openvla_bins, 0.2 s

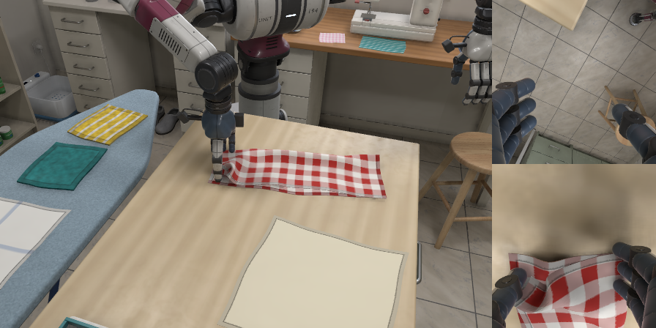R -62 -12 1064, 0 79 62, 6 -62 78, 100, tips 0 -62 145, 23 49 147, 0 56 147, -23 52 147. L 547 -189 1071, 0 79 61, -10 -61 79, 83, tips 0 51 145, 23 -50 147, 0 -50 146, -23 -50 146. Camera 660, 0 -79 -61

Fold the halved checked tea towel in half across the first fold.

128 128 128 128 128 128 202 128 128 128 128 128 128 128 128 128 128 128 128 128 128 128 128 128 128 168 128 128 128 128 128 128 128 128 128 128 128 128
